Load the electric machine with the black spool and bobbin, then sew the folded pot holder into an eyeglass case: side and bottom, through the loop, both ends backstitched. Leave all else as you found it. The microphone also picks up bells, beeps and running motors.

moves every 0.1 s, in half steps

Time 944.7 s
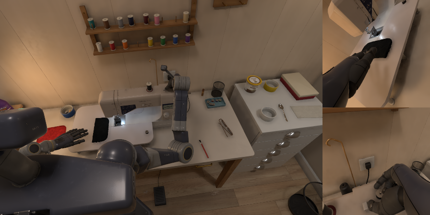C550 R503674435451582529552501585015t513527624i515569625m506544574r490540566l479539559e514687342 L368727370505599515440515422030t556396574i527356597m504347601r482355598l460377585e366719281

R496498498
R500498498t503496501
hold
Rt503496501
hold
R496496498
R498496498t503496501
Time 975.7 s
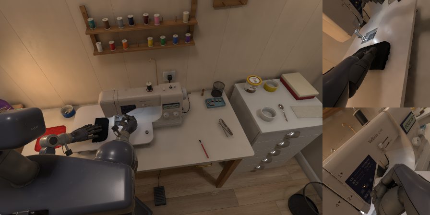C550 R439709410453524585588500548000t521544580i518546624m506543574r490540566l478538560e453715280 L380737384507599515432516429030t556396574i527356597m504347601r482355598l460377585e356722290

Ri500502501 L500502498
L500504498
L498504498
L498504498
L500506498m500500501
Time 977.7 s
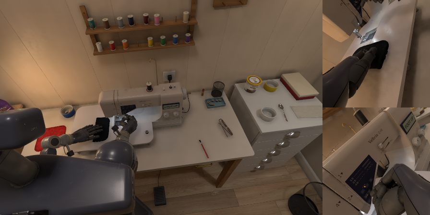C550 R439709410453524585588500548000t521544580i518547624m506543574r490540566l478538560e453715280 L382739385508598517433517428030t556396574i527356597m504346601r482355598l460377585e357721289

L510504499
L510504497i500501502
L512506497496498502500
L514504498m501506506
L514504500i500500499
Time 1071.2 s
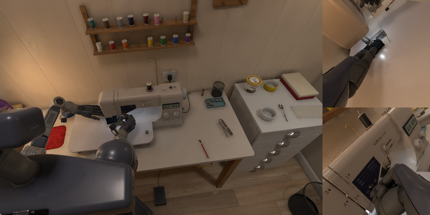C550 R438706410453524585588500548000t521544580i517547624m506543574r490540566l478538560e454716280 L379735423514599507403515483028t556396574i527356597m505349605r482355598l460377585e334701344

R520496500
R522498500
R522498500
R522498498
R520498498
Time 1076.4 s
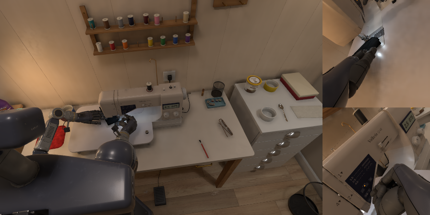C550 R439709410453524585588501548000t521544580i517547624m506543574r490540566l478538560e452715279 L380738414512599511410515460030t556396574i527356597m504345601r482355598l460377585e336712329

L507502477500486502500m502503503
L507502475500486502500m502504504
L505502474498486502500m502505504
L507502477498484502500m502505505
L508502479498484502500
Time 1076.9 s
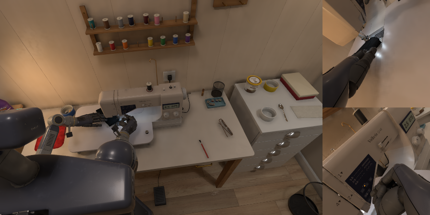C550 R439709410453524585588501548000t521544580i517547624m506543574r490540566l478538560e452715279 L382738408511599512416516448029t556396574i527357597m505347601r482355598l460377585e340717319

L508502481500486502500
L508502481500488502500m500504505
L508504481498488502500
L508504483498488502500
L510502483498490502500
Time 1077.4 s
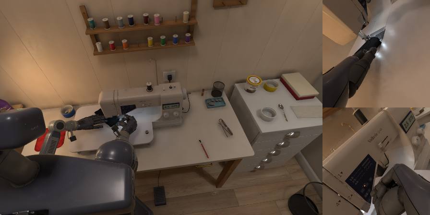C550 R439709410453524585588501548000t521544580i517547624m506543574r490540566l478538560e452715279 L384738404509599514424516437030t556396574i527357597m505346601r482355598l460377585e344719312

L510502483498490502500
L508504485498490502500m500505505
L508504485498492502500
L508504487500492504500
L508504487498492504500
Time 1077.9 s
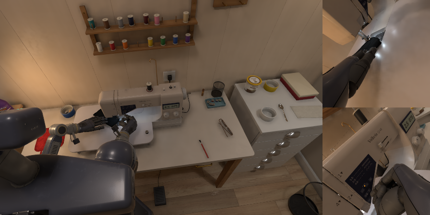C550 R439709410453524585588501548000t521544580i517547624m506543574r490540566l478538560e452715279 L386738400508599515429516431029t556396574i527357597m504347602r482355598l460377585e347721307

L505502491498494502500
L503504494
hold
hold
R500498504 Lm500504505
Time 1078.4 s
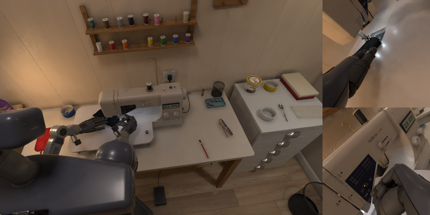C550 R439709410453524585588501548000t521544580i517547624m506543574r490540566l478538560e452715279 L387738399507599515432516428029t556396574i527357597m504347602r482355598l460377585e347721305

R499498510
R499500512
R501500512
hold
Ri500502501
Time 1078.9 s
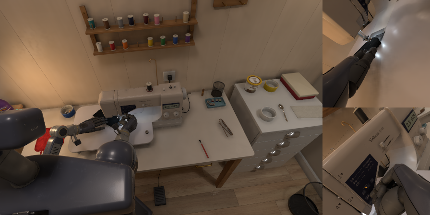C550 R439709413453524585588501548000t521544580i518545623m506543574r490540566l478538560e453716282 L387738399507599515432516428029t556396574i527357597m504347602r482355598l460377585e348721305

R498498498 Lm501505505
R497500492i499504501
R500500486i499504501
R502500486
R501498490i500502501
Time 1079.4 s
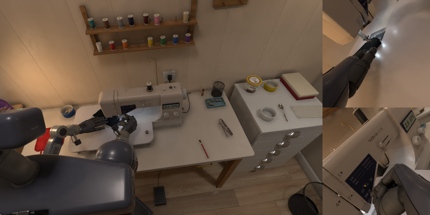C550 R439710411453524585588501548000t521544580i517546624m506543574r490540566l478538560e453715280 L387738399507599515432516429029t556396574i527357597m504347602r482355598l460377585e348721305

Lm501504505
hold
hold
R498500498
R494500497
R492500497
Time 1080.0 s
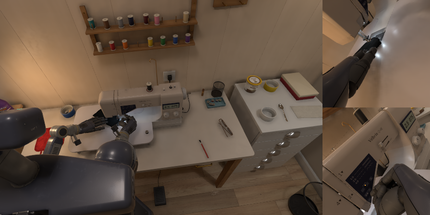C550 R438709410453524585588501548000t521544580i517548625m506543574r490540566l478538560e452715279 L387738399507599515432516428029t556396574i527357597m504347602r482355598l460377585e348721305

R490500497
R492500495500502498500
R494498495 Lm501505505
R496498498
hold
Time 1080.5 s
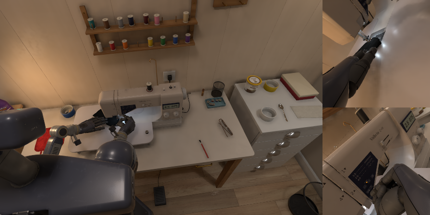C550 R436709410454524585588500547000t521544580i517548625m506543574r490540566l478538560e452715279 L387738399507599515432516428029t556396574i527357597m504347602r482355598l460377585e348721305

hold
R500500504
R497500510
R499500512
R499500510
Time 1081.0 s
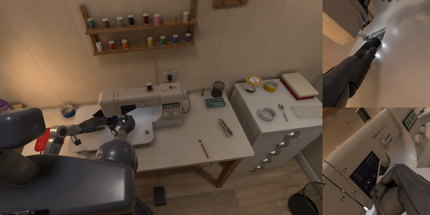C550 R436710412454524585588500547000t521544580i518548625m506543574r490540566l478538560e453716282 L387738399507599515432516428029t556396574i527357597m504347602r482355598l460377585e348721305

R499498506
R498498502
R498498496 L500504500m501504504
R499498490i499502501
R499498492
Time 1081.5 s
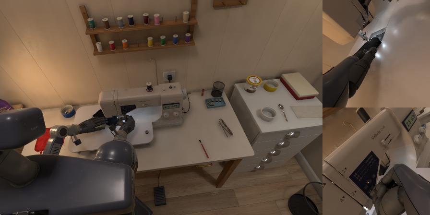C550 R436710411454524585588500547000t521544580i517547624m506543574r490540566l478538560e453716281 L387738399507599515432516428029t556396574i527357597m505347602r482355598l460377585e347721305

hold
L500504500498498502500m500504505
hold
hold
hold
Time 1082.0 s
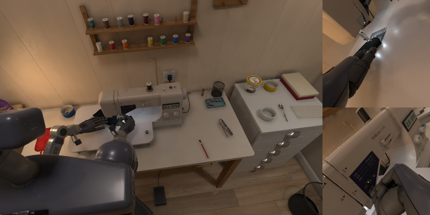C550 R436709411454524585588500547000t521544580i517547624m506543574r490540566l478538560e453716281 L387738399507598516433516428029t556396574i527357597m505347602r482355598l460377585e348721305

Ri500501500 Lm499504504
hold
L502504498
Ri500502501
Ri500502501 L500504500496498502500
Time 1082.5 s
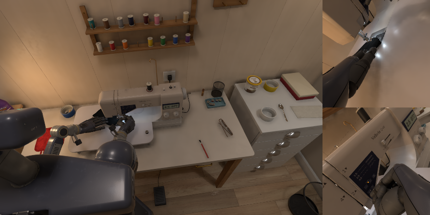C550 R436709411454524585588500547000t521544580i518546624m506543574r490540566l478538560e453716281 L387738399507599516433516428029t556396574i527357597m504347602r482355598l460377585e348721305

L500504500
hold
L502504500m499504505
hold
hold
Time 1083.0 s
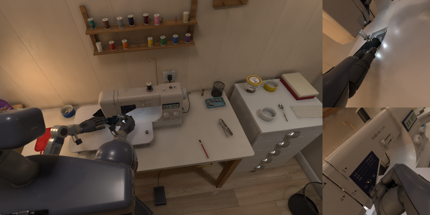C550 R436709411454524585588500547000t521544580i518547624m506543574r490540566l478538560e453716281 L387738400507599515434516427030t556396574i527357597m504346602r482355598l460377585e347721306

L500504498498500504500
Lm500505505
L500504498498498502500
L500504500
L500504500
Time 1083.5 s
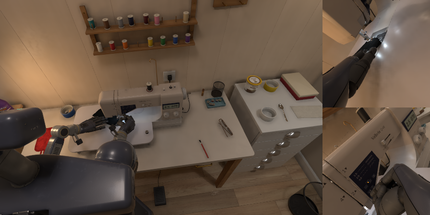C550 R436709411454524585588500547000t521544580i518548624m506543574r490540566l478538560e453716281 L387738400507599516434516426029t556396574i527357597m504347602r482355598l460377585e348721305

hold
hold
Lm500504504
hold
hold
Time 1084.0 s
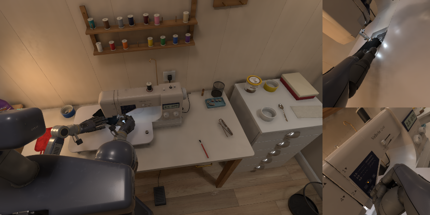C550 R436709411454524585588500547000t521544580i518547624m506543574r490540566l478538560e453716281 L387738400507599516434516426029t556396574i527357597m504347602r482355598l460377585e348721305

hold
L500504500
hold
L500504500498498502500
hold
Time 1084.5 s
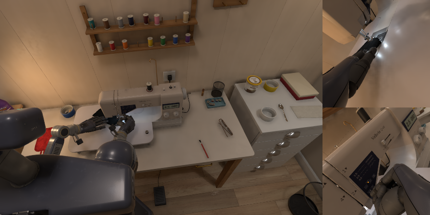C550 R436709411454524585588500547000t521544580i518548624m506543574r490540566l478538560e453716281 L387738400507599516435516426029t556396574i527357597m504347602r482355598l460377585e348721306

R500500502 L502504498m500504505
R499500508 L502502500
R499498508
R500498504i499501500
R500498498 L500504498496498502500
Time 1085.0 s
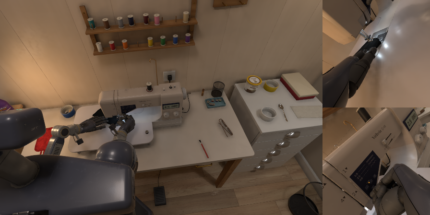C550 R436709412454524585588500547000t521544580i518546624m506543574r490540566l478538560e453717282 L388738400507599516435516425029t556396574i527357597m504347603r482355598l460377585e348721306

R501498492
R501498488 Lm501504504
R502498486
R502498486i500502501
hold
